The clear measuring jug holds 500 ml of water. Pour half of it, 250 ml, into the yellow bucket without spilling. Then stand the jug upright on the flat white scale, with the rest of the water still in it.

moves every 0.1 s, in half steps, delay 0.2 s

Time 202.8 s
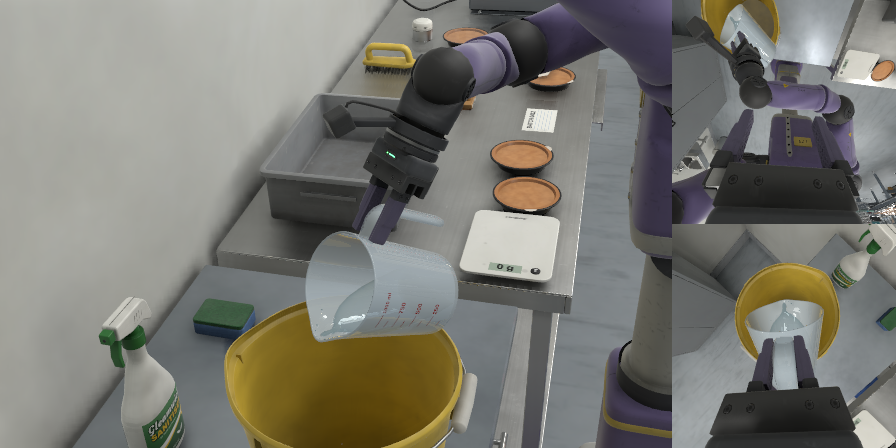C533 R503628444453583470446499584022e554602505 L522564473500600500529500596068e542543428

hold
hold
hold
hold
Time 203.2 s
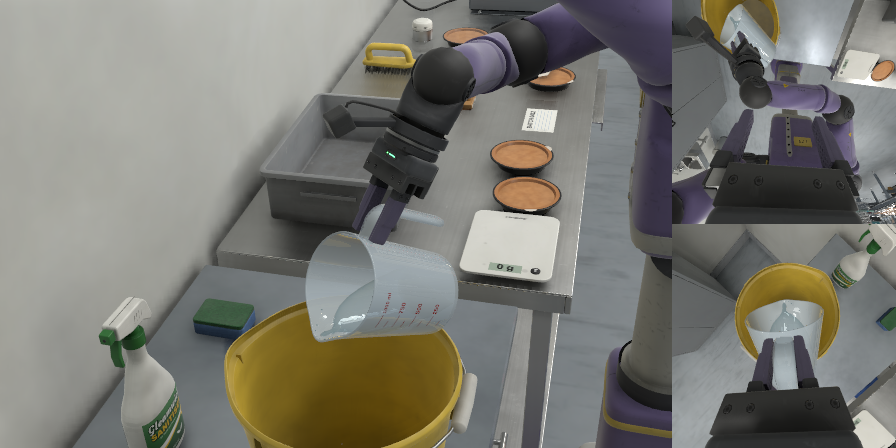C533 R503628444453583470446499584022e554602505 L522564473500600500529500596068e542543428

hold
hold
hold
hold
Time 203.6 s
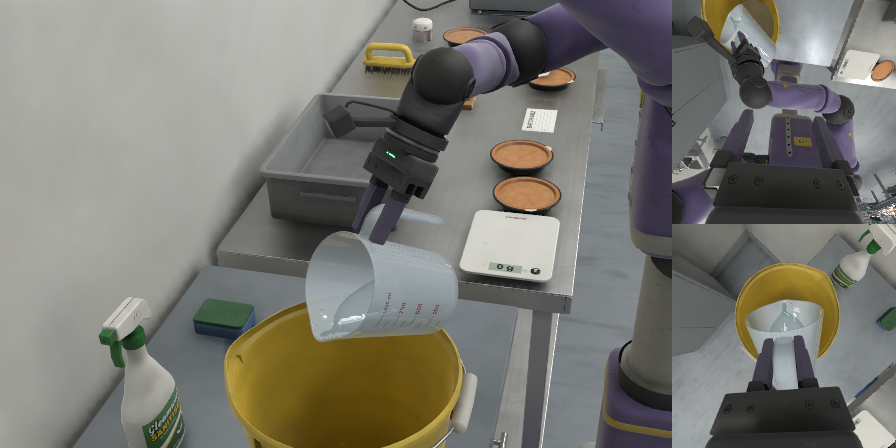C533 R503628444453583470446499584022e554602505 L522564473500600500529500596068e542543428

hold
hold
hold
hold
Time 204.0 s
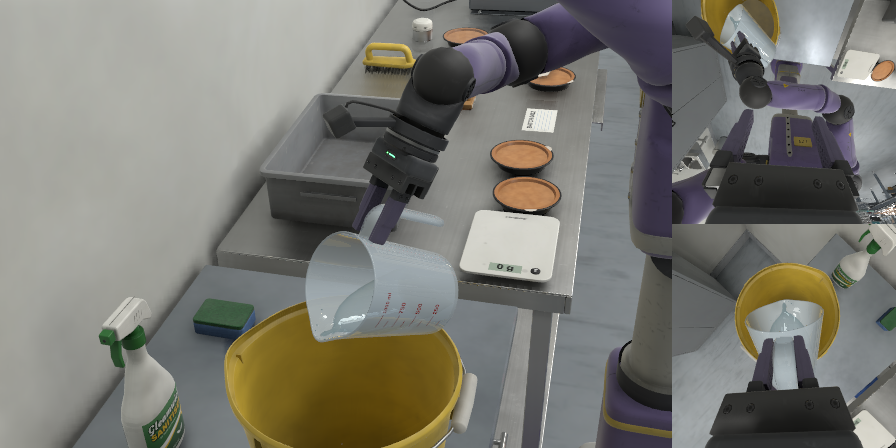C533 R503628444453583470446499584022e554602505 L522564473500600500529500596068e542543428

hold
hold
hold
hold
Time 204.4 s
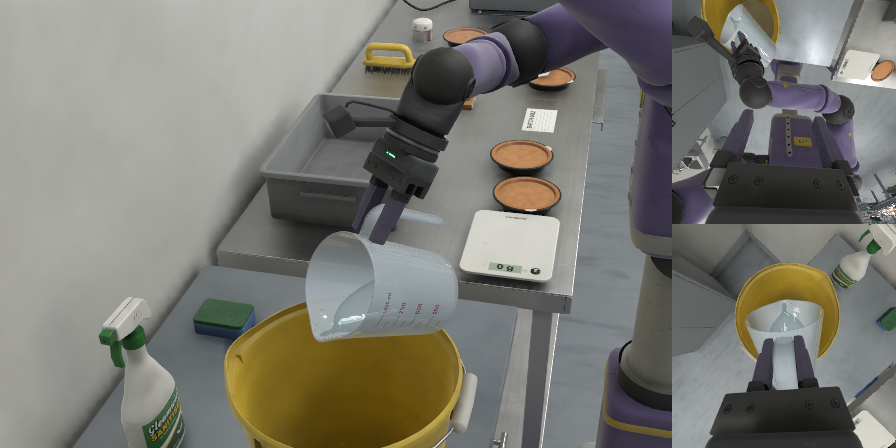C533 R503628444453583470446499584022e554602505 L522564473500600500529500596068e542543428

hold
hold
hold
hold
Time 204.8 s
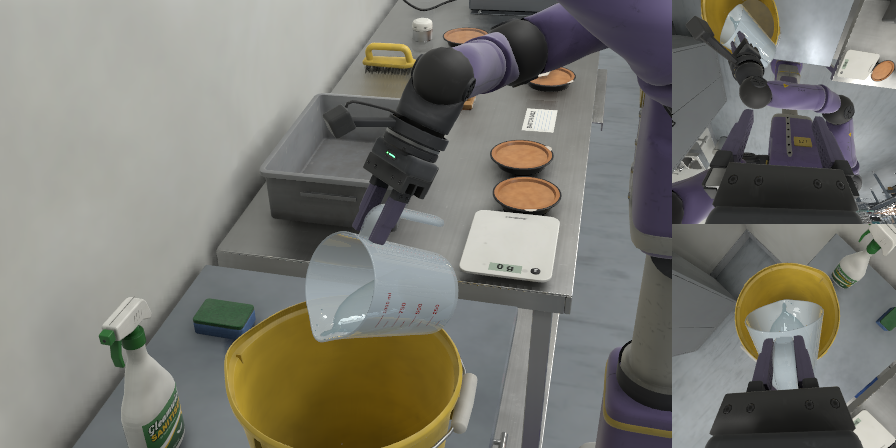C533 R503628444453583470446499584022e554602505 L522564473500600500529500596068e542543428

hold
hold
hold
hold
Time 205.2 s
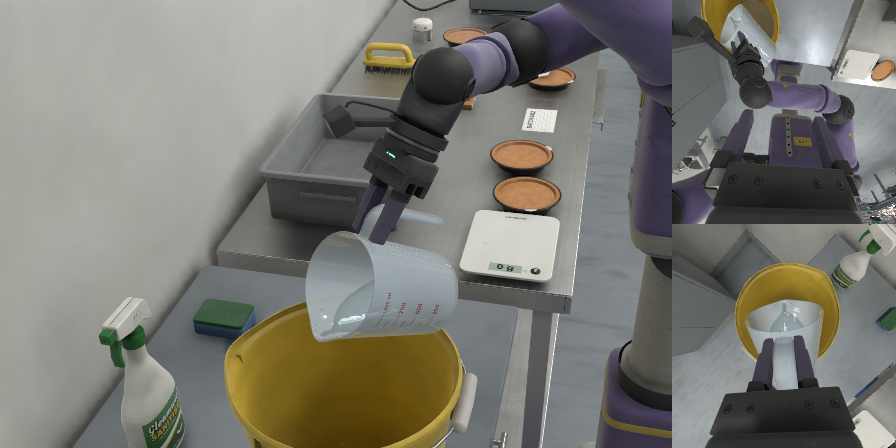C533 R503628444453583470446499584022e554602505 L522564473500600500529500596068e542543428

hold
hold
hold
hold
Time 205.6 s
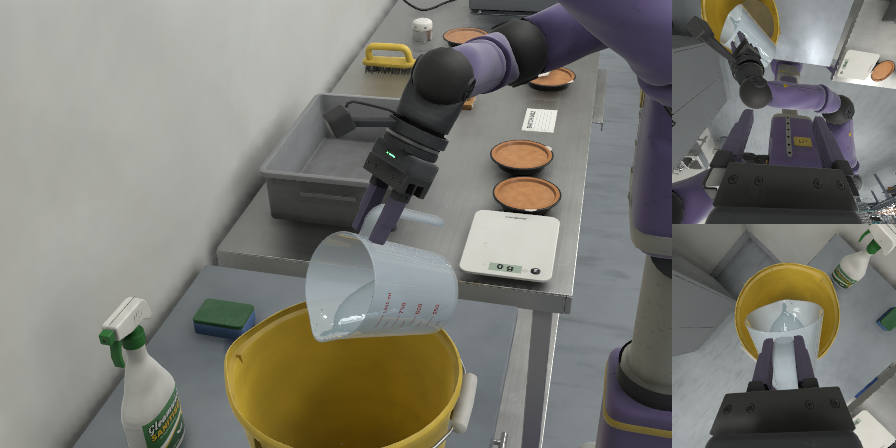C533 R503628444453583470446499584022e554602505 L522564473500600500529500596068e542543428

hold
hold
hold
hold
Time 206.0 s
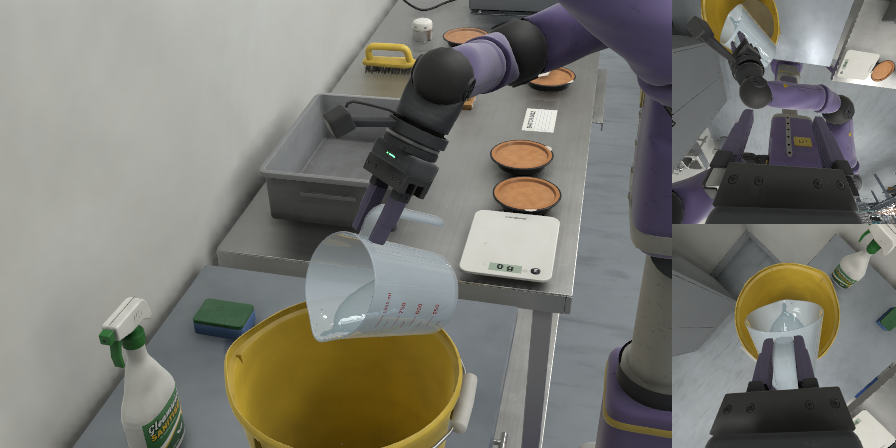C533 R503628444453583470446499584022e554602505 L522564473500600500529500596068e542543428

hold
hold
hold
hold
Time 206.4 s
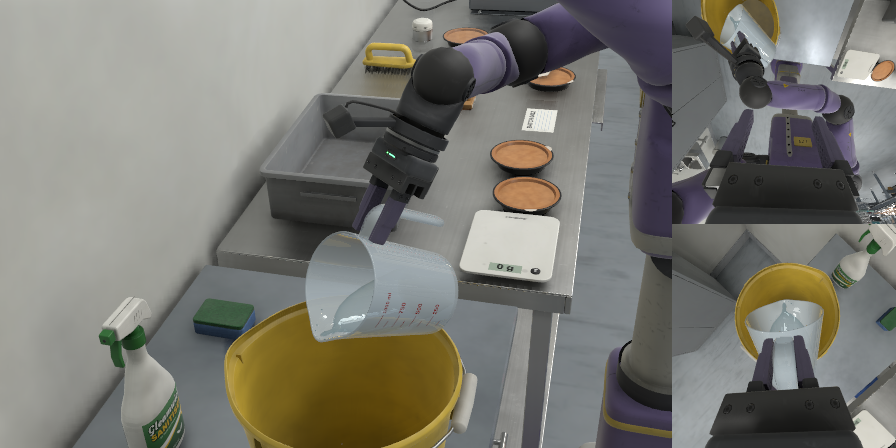C533 R503628444453583470446499584022e554602505 L522564473500600500529500596068e542543428

hold
hold
hold
hold
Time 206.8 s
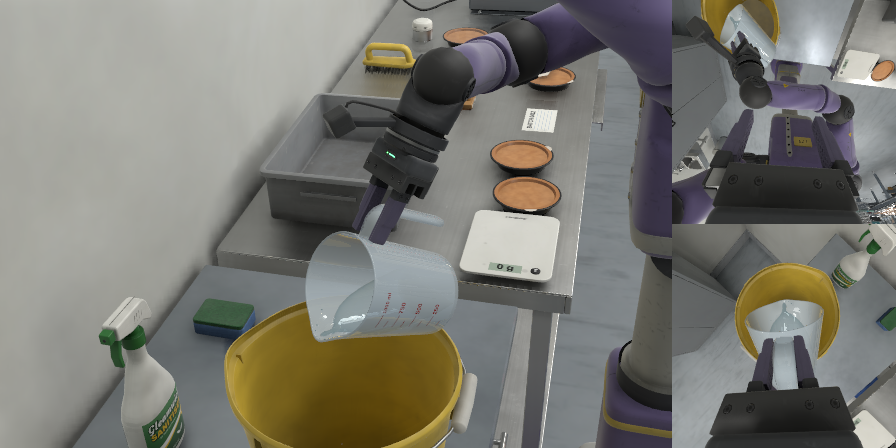C533 R503628444453583470446499584022e554602505 L522564473500600500529500596068e542543428

hold
hold
hold
hold
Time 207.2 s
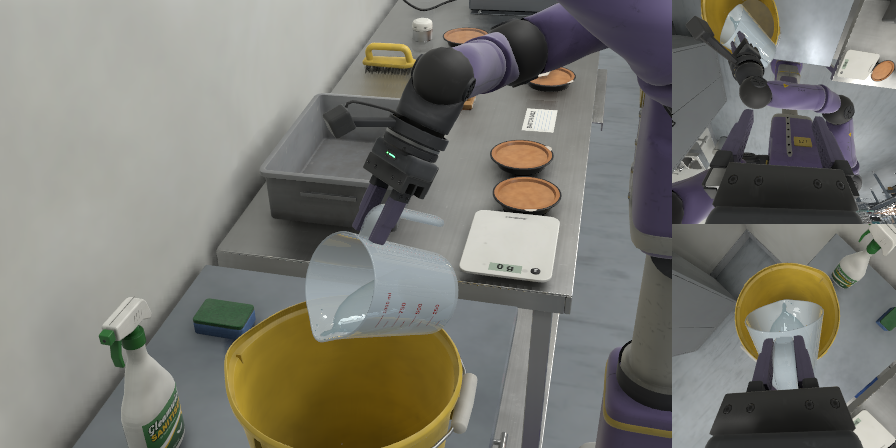C533 R503628444453583470446499584022e554602505 L522564473500600500529500596068e542543428

hold
hold
hold
hold
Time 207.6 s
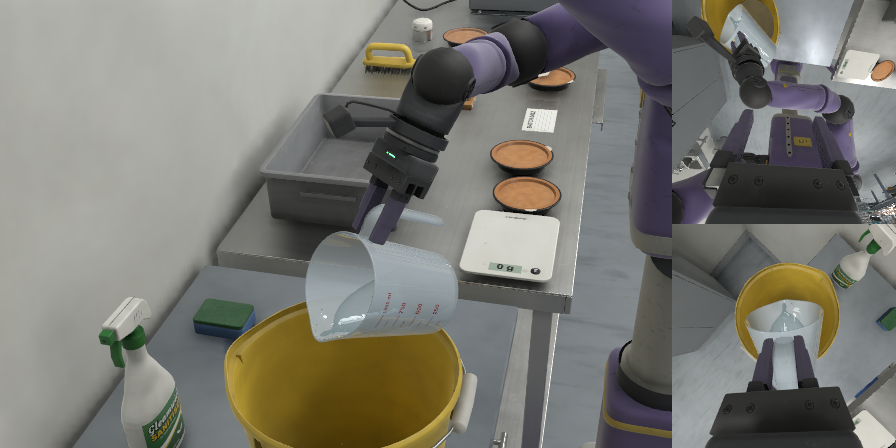C533 R503628444453583470446499584022e554602505 L522564473500600500529500596068e542543428

hold
hold
hold
hold
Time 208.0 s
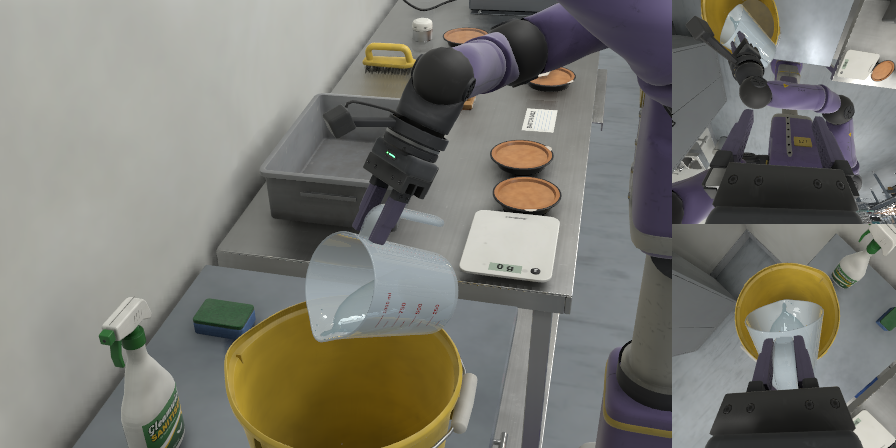C533 R503628444453583470446499584022e554602505 L522564473500600500529500596068e542543428

hold
hold
hold
hold
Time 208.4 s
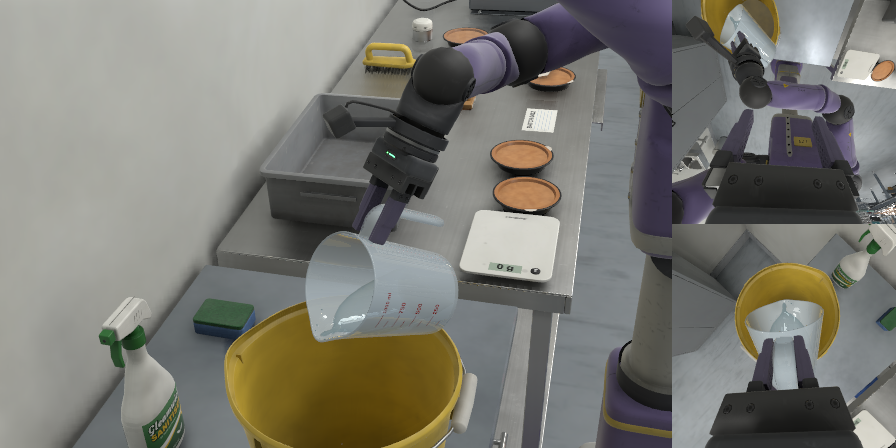C533 R503628444453583470446499584022e554602505 L522564473500600500529500596068e542543428

R504498501501500498500
hold
hold
R505496503
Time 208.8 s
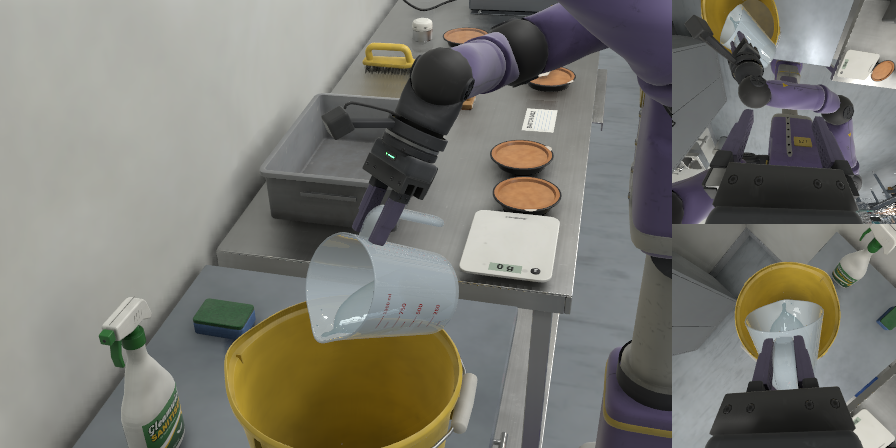C533 R502629444454584471446500584022e554601505 L522564473500600500529500596068e542543428

hold
R506496505
hold
hold
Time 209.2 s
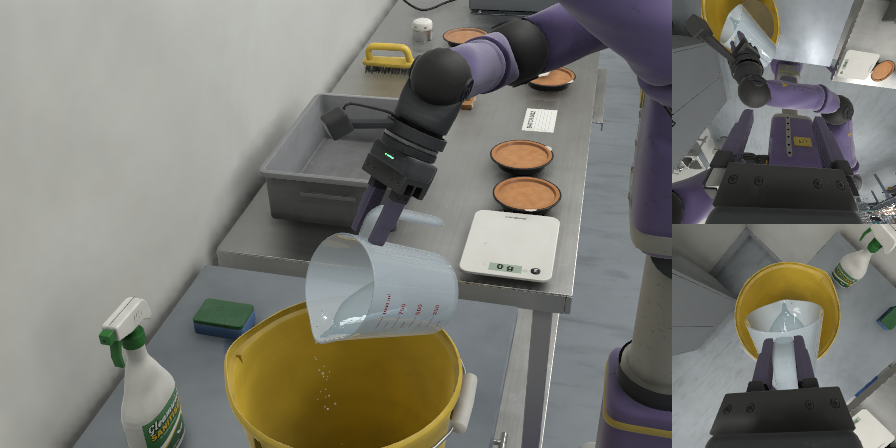C533 R502629444454584471446500584022e554601505 L522564473500600500529500596068e542543428

hold
hold
hold
hold
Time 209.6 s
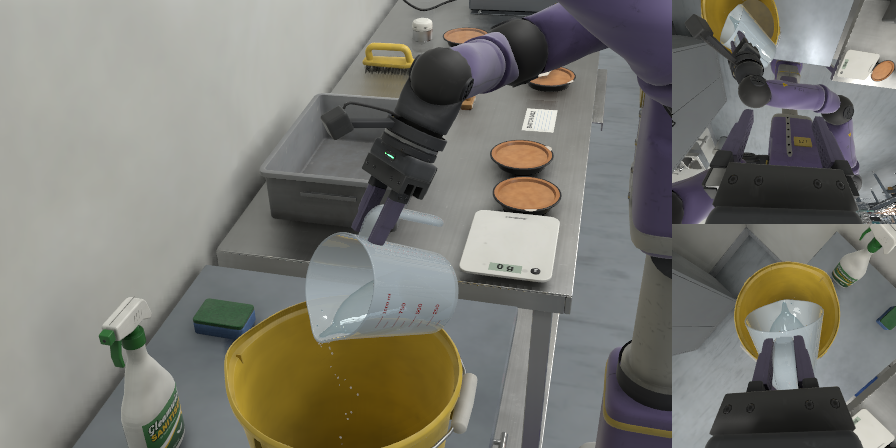C533 R502629444454584471446500584022e554601505 L522564473500600500529500596068e542543428

hold
hold
hold
hold
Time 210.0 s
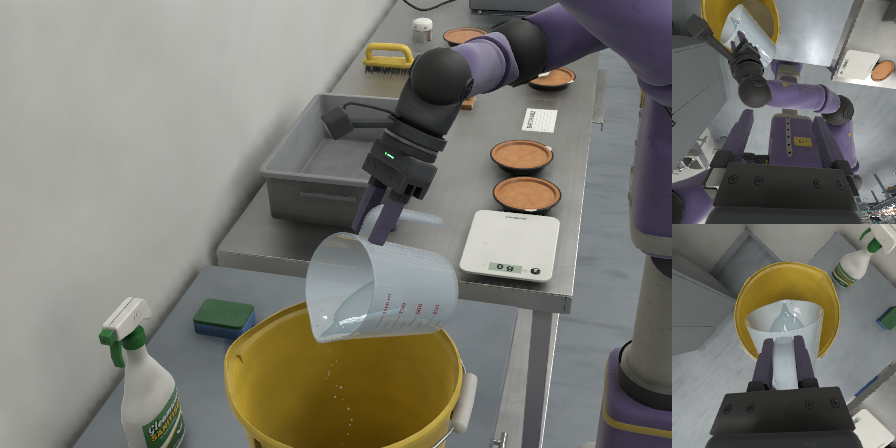C533 R502629444454584471446500584022e554601505 L522564473500600500529500596068e542543428

hold
hold
hold
hold
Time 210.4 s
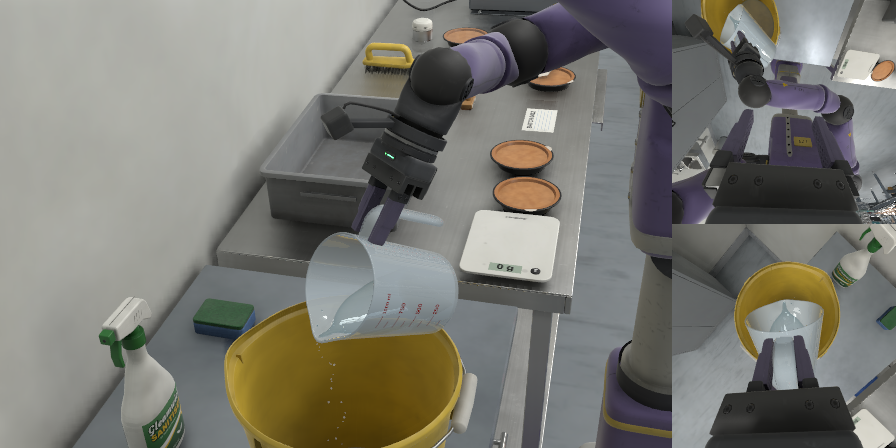C533 R502629444454584471446500584022e554601505 L522564473500600500529500596068e542543428

hold
hold
hold
hold
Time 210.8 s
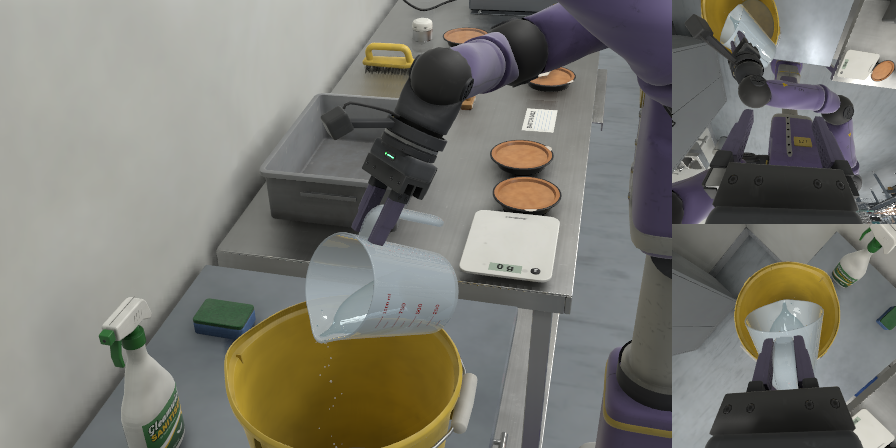C533 R502629444454584471446500584022e554601505 L522564473500600500529500596068e542543428

hold
hold
hold
hold
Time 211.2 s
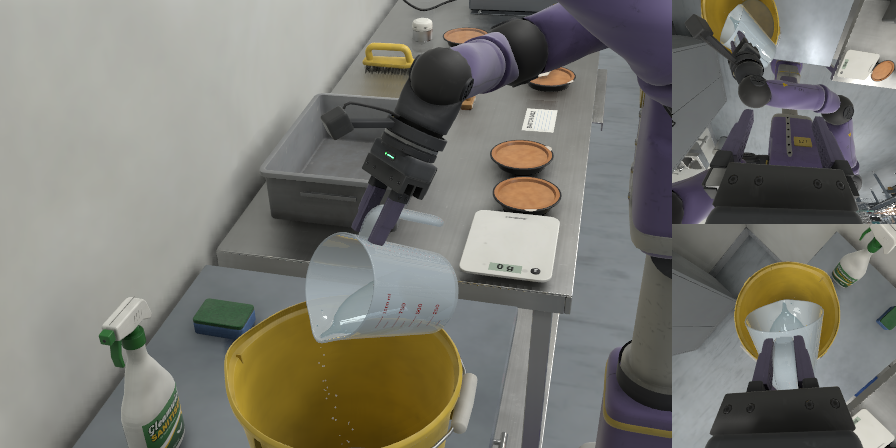C533 R502629444454584471446500584022e554601505 L522564473500600500529500596068e542543428

hold
hold
hold
hold
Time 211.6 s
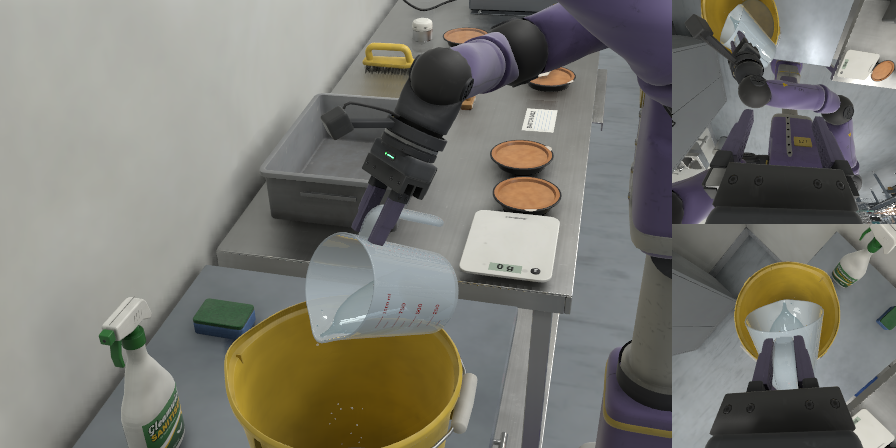C533 R502629444454584471446500584022e554601505 L522564473500600500529500596068e542543428

hold
hold
hold
hold
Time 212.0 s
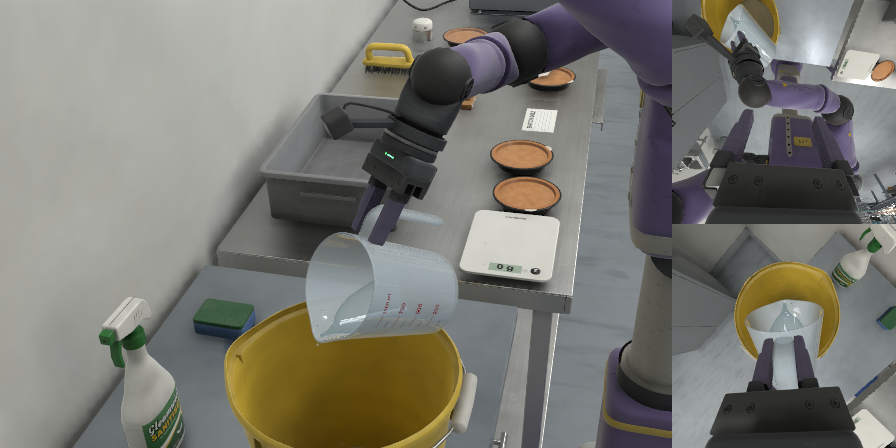C533 R502629444454584471446500584022e554601505 L522564473500600500529500596068e542543428

hold
hold
hold
hold
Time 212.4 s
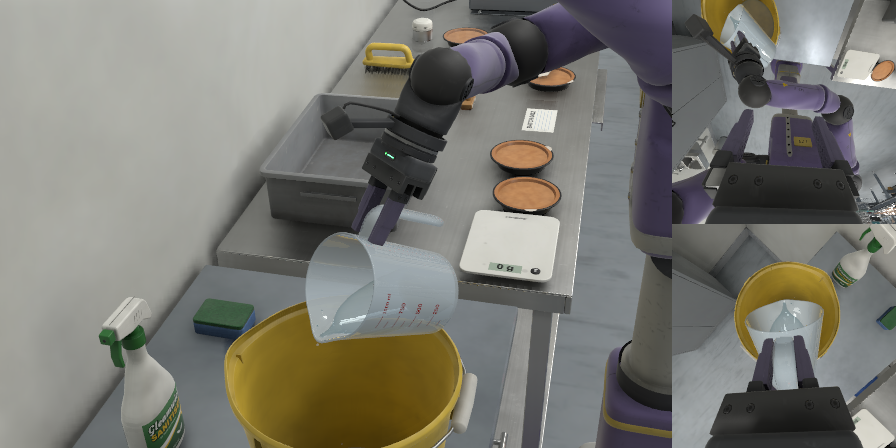C533 R502629444454584471446500584022e554601505 L522564473500600500529500596068e542543428

hold
hold
hold
hold
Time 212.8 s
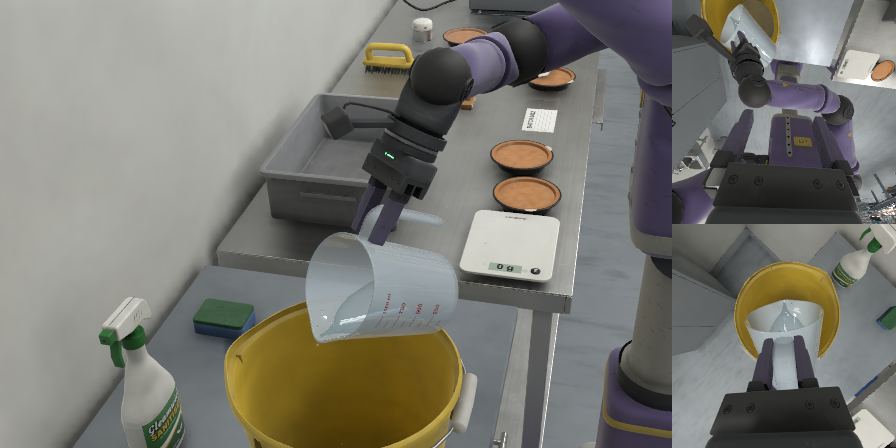C533 R502629444454584471446500584022e554601505 L522564473500600500529500596068e542543428

hold
hold
hold
hold
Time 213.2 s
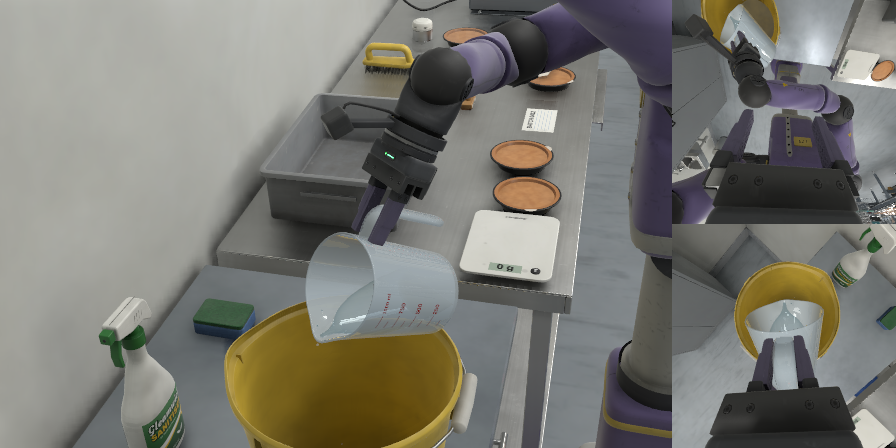C533 R502629444454584471446500584022e554601505 L522564473500600500529500596068e542543428

hold
hold
hold
hold
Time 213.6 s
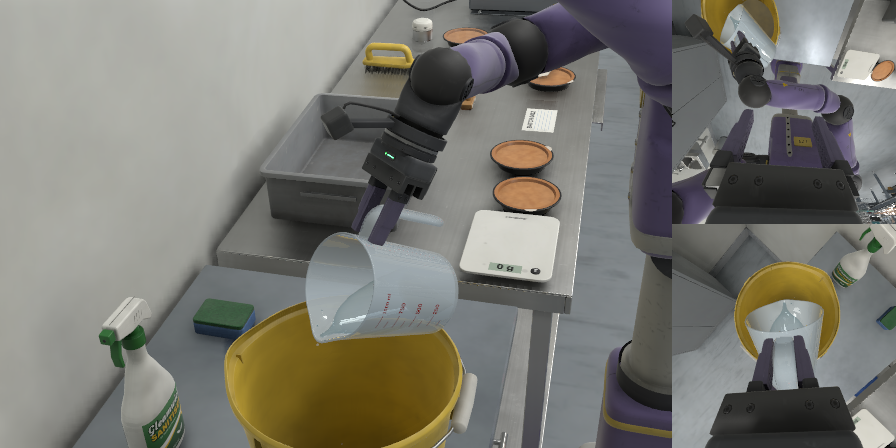C533 R502629444454584471446500584022e554601505 L522564473500600500529500596068e542543428

hold
hold
hold
hold
